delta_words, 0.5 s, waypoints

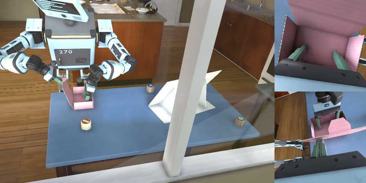R -411 769 1269, 69 70 18, 25 1 -97, 0. L -275 865 1251, -36 93 -9, -25 0 97, 90. Base. Camera 882, 4 53 85, 100 -8 0

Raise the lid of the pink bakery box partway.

R right 22 down 17 away 2 tipright 2 open 5 L left 1 down 5 B500500500
